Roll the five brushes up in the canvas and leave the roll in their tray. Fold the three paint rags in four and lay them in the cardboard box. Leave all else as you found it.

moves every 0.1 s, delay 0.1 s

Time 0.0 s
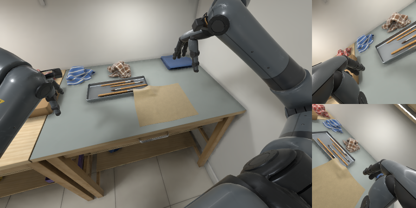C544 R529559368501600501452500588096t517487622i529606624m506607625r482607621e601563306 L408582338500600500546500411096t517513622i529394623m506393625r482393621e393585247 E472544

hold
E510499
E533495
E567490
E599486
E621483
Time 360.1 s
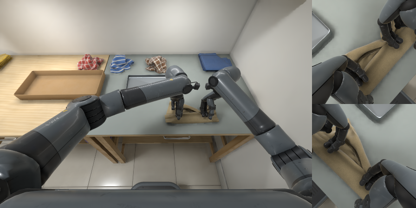C554 R567647336501571430479569570030t517524624i526570625m506570625r487540567e598600268 L528644336500571430480431430030t517476623i526430625m506430624r487460566e448585303 E500554

R500500493 L500501493
R499499493e507496496 L500500494
R500500493e510494497 L500500494
R500501494e509494497 L499500493
R500501494 L500500493
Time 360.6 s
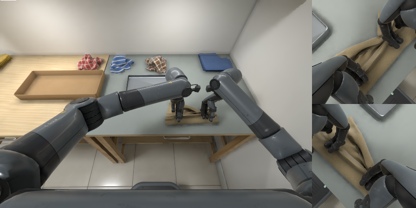C554 R567646332501572430479569570030t517524624i526570625m506570625r487540567e601599265 L528644333500571430480431430030t517476623i526430625m506430624r487460566e445587302 E500554

R500500494m500501500 L500501493
R500500493 L500501493m500499501
R500501493 L499501494m500499501
R500501494m500501500 L499501494
R500500494 L500501493
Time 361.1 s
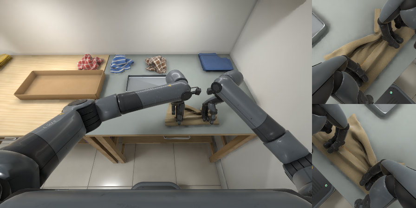C554 R567647329501571430479569570030t517524624i526570625m506570624r487540567e603598263 L528644329500571430480431430029t517476623i526430625m506431624r487460566e444588301 E500554

R500500494 L500501493
R500500494 L500501493
R500501494 L500501493m500498500
R500501493 L500501493
R500500493m500501501 L500501493m500497501
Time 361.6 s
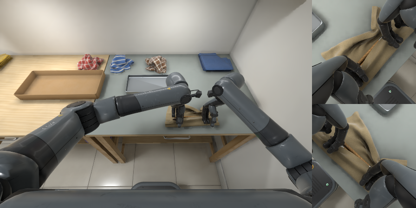C554 R567647326501571430479569570030t517524624i526570625m506570624r487540567e604599260 L528645326500571430480431430029t517476623i526430625m506431624r487460566e442589300 E500554

R500499493m500502501 L500500494
R500495495501500500500 L499495496501500500500m500496501
R500490498502500500500 L499490497502500500500m500496501
R499487499503500500500 L499487499503500500500m500498500
R499487499503500500500m500499500 L500487499503500500500m500501500
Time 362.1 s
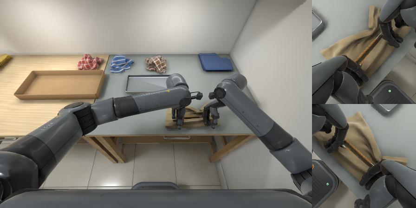C554 R567645323501573431479567571030t517524624i526570625m506571625r487540567e606598257 L527643323500572431480432429031t517476623i526430625m506428625r487460566e440589300 E500554

R500492500 L500491499502500500500
hold
R500500500 Lm500501499
hold
Lm500501500
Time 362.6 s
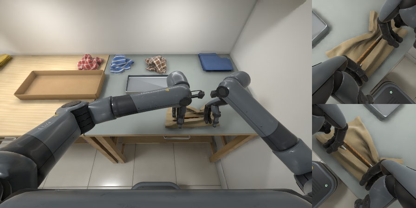C554 R567641323501575433479565573030t517524624i526570625m506570625r487540567e607598256 L527639323500574433480435427030t517476623i526430625m506429625r487460566e439589300 E500554

hold
hold
hold
hold
hold
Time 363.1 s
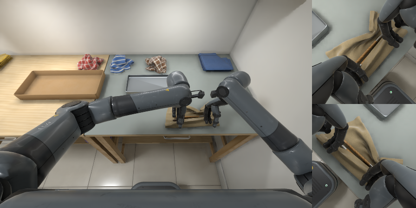C554 R567641323501575433479565573030t517524624i526570625m506570625r487540567e607598256 L527639323500574433480435427030t517476623i526430625m506430625r487460566e439589300 E500554

hold
hold
hold
R500504500499500500500 L500503500499500500500
R499508499498500500500 L501507500498500500500
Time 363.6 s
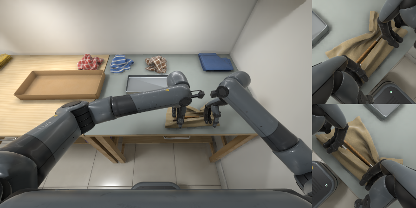C554 R567641323501575433479565573030t517524624i526570625m506570625r487540567e607598256 L527639323500574433480435427030t517476623i526430625m506430625r487460566e439589300 E500554

R500509499498500500500 L501509500498500500500
R501508500498500500500 L500508499498500500500
R500508500498500500500 L500508498498500500500
R499508500498500500500 L500508499498500500500
R500505501 L500506502
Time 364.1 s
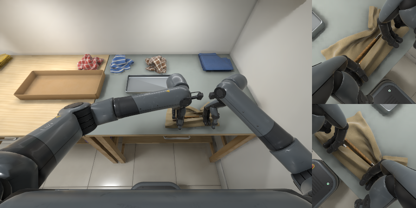C554 R567646322501572430479568570030t517524624i526570625m506570625r487540567e606598257 L528643322500572431480432429030t517476623i526430625m506430625r487460566e440590300 E500554

R500501503m500501500 L500502505499500500500m500499500
R500501505 L500501507
R500501505m500503500 L500501507m500497500
R500501505 L500501507
R500500504 L500500507m500496501
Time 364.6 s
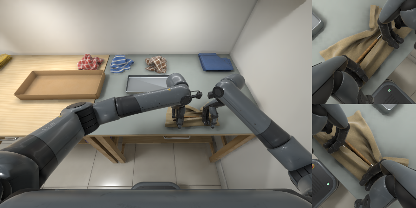C554 R567647324501571430479569570029t517524624i526570625m506568624r487540567e605599259 L528644325500571429480431431029t517476623i526430625m506432624r487460566e442589300 E500554

R500500505m500503501 L500500507
R500500505m500503501 L500501507
R500500505 L500501506e502495503
R501500504 L500500506
R501500504 L500500507m500497501
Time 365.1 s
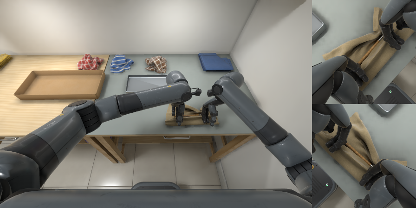C554 R567646327501571430479569570030t517524624i526570625m506571625r487540567e604598261 L528645328500571429480431431030t517476624i526430625m506430624r487460566e444588301 E500554

R500499504 L500499507
R500495504502500500500m500499500 L500495505502500500500
R500490503505500500500 L500490503505500500500
R500486502506500500500 L500487502506500500500m500500499
R500486503506500500500 L499487503507500500500m500502499
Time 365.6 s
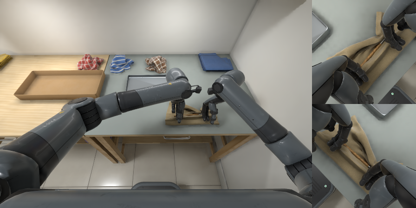C555 R567645329501573432479567572030t517524624i526570625m506571625r487540567e604598261 L528643331500573432480433428031t517476624i526430625m506428625r487460566e443586302 E500554

R501492508509496501500 L499492508509501500500
R501498513512493501500t500499500i500501500 L498497513511502500500
R502500515513491501500 L497499515513502501500
R502499515513491501500m500501500 L497499516513501501500
R502499515513491501500 L498500516513501501500
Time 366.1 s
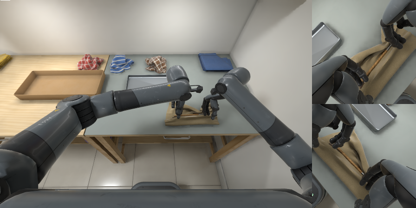C554 R568642335505584447472552580031t517523624i526571625m506571625r487540567e606597259 L527639337499584446479447418030t517476623i526430625m506429624r487460566e440585303 E500554

R501499515513491501500t500499500 L498500515513502500500
R502500515513491501500 L498500515513502500500
R502501515514491502500i500501500m500501500 L497500515514502501500
R503500515514491502500 L497500516514502501500
R503501515513491502500 L497500515513502500500
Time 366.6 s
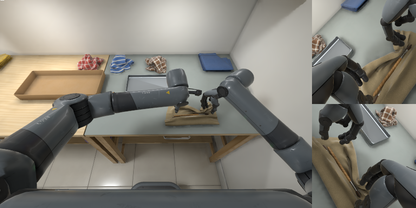C554 R569642344510595470457531585033t516522624i526571625m506572625r487540567e608597256 L526639346496595468477468408030t517476623i526430625m506429624r487460566e438583303 E500554

R504503514511491503500 L497502515511501499500
R504505512509491504500 L497505514510501498500
R504505511508491505500 L497506514509500498500e494501499
R504505511508491506500 L498506513509500498500e495501499
R504506511508491506500 L498505514509501497500
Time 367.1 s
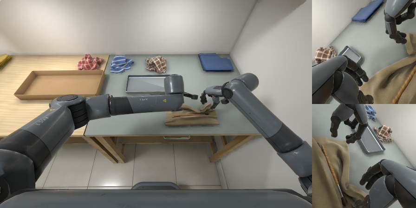C554 R571643353508599491441512580034t516522624i526572625m506572625r487540567e608597254 L524641354497599488475488404030t517476623i526430625m506429624r487460566e436584303 E500554

R504505510507492505500 L499506513509501497500
R502503506504495503500 L499504508
hold
R500500500 L500500500
hold
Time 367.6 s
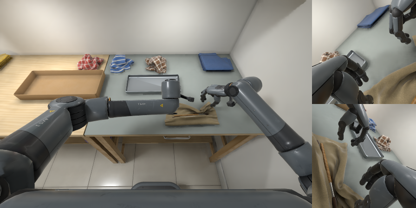C554 R572645357501600501432500573034t516522624i526572625m506572625r487540567e608597253 L524643360500600500474500404030t517476623i526430625m506429624r487460566e434585302 E500554

hold
hold
R500505499m500499500 L501505498t500502500i500498500m500499500
R500511499 L503511496t500503500i500497500m500497500
R499514498 L504514494
R499513498 L505513495
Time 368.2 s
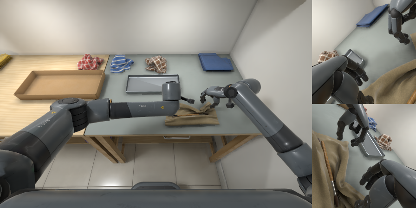C554 R572648357501600501432500573033t516522624i526572625m506572625r487540567e608598253 L525646359500600500473500404034t517478624i526428625m506428624r487460566e435586302 E500554

R500510499 L503510497
R500506501 L501506498
R500505501 L500504500
R500504500 L500504500
R500505499 L500504500
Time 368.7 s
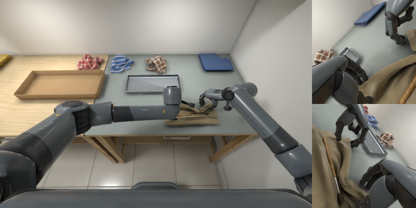C554 R572653357501600501432500573033t516522623i526572625m506571625r487540567e606599253 L526650358500600500474500404036t517479624i526427625m506427624r487460566e437588300 E500554

R499505500 L499504500
Ri500499500
Rm500499500 Lt500499500i500501500m500502500
R500502499t501506499i500497499m500497499r500500499 L500502500t500495500i500502500
Rt501512498i500494499m500494498r500500497 L500502499t501488498i500505499m500505499r500499498
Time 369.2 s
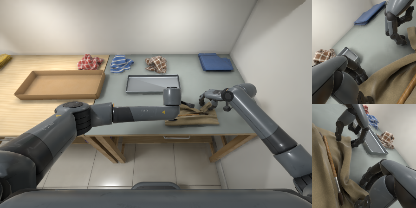C554 R571654357501600501432500573033t516521624i526571625m506571625r487540567e606600253 L526651358501600500474500404035t517479623i526427625m506428624r487460566e437589300 E500554

R501502499t502521495i499490498m500491497 Lt502478495i499510498m500509497r500500497
Rt503527491i499487497m500488496r500500497 L499501500t503470490i499514496m500513495r500500497
R501501500t502519493m500490497r500500497 L499501500t502479493m500510497r500500497
R501500499t501507498m500494499r500500497 L500500499t501492497i499506499m500505499r500500497
R501499498t500499502i500498500m500499501r500500497 L500499498t500501502i500503501m500501502r500500497
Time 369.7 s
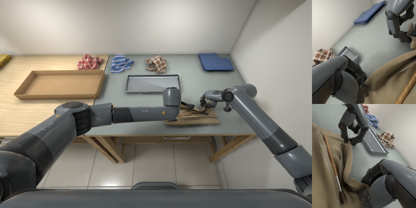C554 R572654357501600501432500573000t518545617i525560622m506557620r487540562e606599252 L525652357500600500474500404000t518454617i525439622m506441620r487460562e437589300 E500554

R501500499t500496503m500501502r500500497 L500499498t499504503i500502501m500499502r500500497
R501500499t499494503i500499501 L499500498t499505503
R501500499t499495502m500501501r500500498 Lt499504502r500500498
R502500499t499495502i500501501m500502501r500500501 Lt500505502i500500501m500499501r500500501
Rt499494502i500502501m500503501r500500505 L500500499t500507502i500498501r500500505
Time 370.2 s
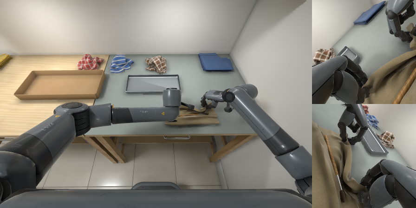C554 R572654356501600501432500573002t518540621i525559623m506558623r487540559e607599252 L525652356500600500474500404003t517459621i525440623m506440623r487460559e436589300 E500554

Rt499493502i500503501m500504502r500499506 L500500499t499509502i500497501m500498502r500500507
R501501499t500496502r500500506 L499500499t499506502i500499501m500500502r500500506
R502501499t500501500i500501500m500499500r500500503 L499501499t500499500m500499500
Rt501507498i500497499m500496498r500501499 Lt501491498i500504499m500502499r500500499
R501501499t502514495i499492498m500492497r500500497 L500502498t502483495i499508497m500506497r500500497
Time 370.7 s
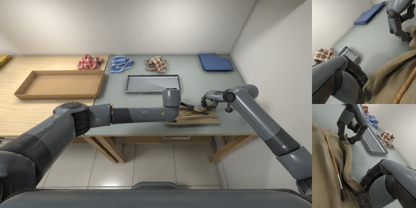C554 R573654356501600501432500573008t517536623i525561624m506561624r487540566e607599252 L525651356500600500474500404011t517466623i525438625m506439624r487460566e436589300 E500554

R501501499t503521491i499488496m500490495 Lt502479492i499512496m500510496
R501500499t503524487i499486494m500488494r500500497 L500501498t503478489i499513495m500511495r500500497
R501500499t503524488i499486494m500490495r500500497 L500501498t503477488i499514494m500510495r500500497
R501501499t504524487i499485494m500489495 L500501498t503476487i499516494m500510495
R501501499t504525487r500500497 L500501498m500510495r500500497
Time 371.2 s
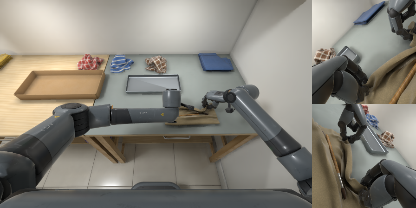C554 R573654355501600501432500573000t518545620i525558623m506555622r487540561e607599251 L525652355500600500474500404000t518455620i525441624m506445621r487460561e436590299 E500554

R501501499i499484493m500488494 L500501498t504475486i499517493m500511495e499497502
R501501499t504525486i499483493r500501498 L500501498i499518493r500499497
Rt504525486r500501498 Lt504474486
hold
Rm500487494r500501499 Li498519492m500512494r500499499
Lt504473485
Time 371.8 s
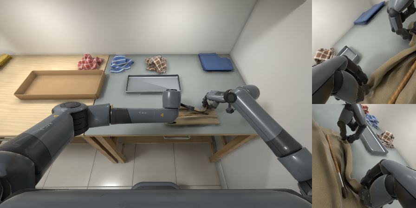C554 R574654355501600501432500573000t518545620i525558624m506554622r487542557e607599251 L525651354500600500474500404000t518455621i525441624m506446622r487458557e435589300 E500554

Rr500502499 Lr500498499
Rt504526486i499482493
hold
Rm500487493
Rt504527485i498482492
R500501499
hold
R501500501500502500500 L499500500
R502499503500503500500 L499499501500499500500
R502498505500504500500 L499498502500498500500
R501497505500505500500 L499497502500498500500
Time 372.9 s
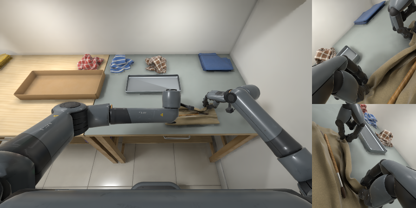C554 R574653355501600501434500575000t518545621i524558624m506554623r486543556e607599250 L525651355500600500475500403000t518455621i525441624m506446622r486457556e435589300 E500554

R500497504500505500500 L499496502
R500497504501505500500 L499496502500499500500
R501497504501506500500 L499497502500498500500
R502498504500508500500 L498498503500497500500
R502499505500509500500 L498499503500497500500
